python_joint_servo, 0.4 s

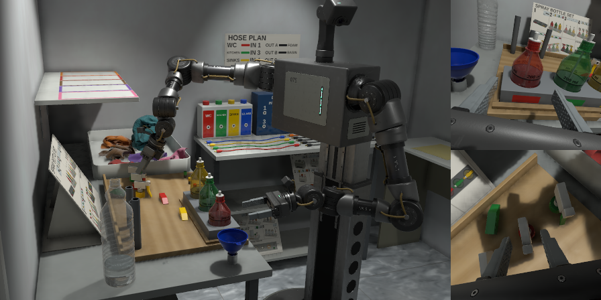R joints 97 45 -125 99 -65 -29 10, 568 -454 107, 34 -36 -87, -73 -69 0, 46. L joints -4 26 -54 122 30 -23 6, 441 81 96, 89 -43 -17, -44 -90 -1, 86. Torso joints 800. Base. Camera 1287 1106 695, -56 -77 -29, -81 58 2
right.servo_j([1.692, 0.793, -2.178, 1.732, -1.135, -0.509, 0.180])
right.gripper.move(0.046)
left.servo_j([-0.075, 0.453, -0.934, 2.126, 0.527, -0.394, 0.098])
left.gripper.move(0.086)
torso.move(0.800)
base.move(0.000, 0.000, 0.000)

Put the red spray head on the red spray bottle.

right.servo_j([1.666, 0.786, -2.179, 1.690, -1.104, -0.515, 0.155])
left.servo_j([-0.089, 0.427, -0.934, 2.083, 0.552, -0.323, 0.088])
left.gripper.move(0.091)
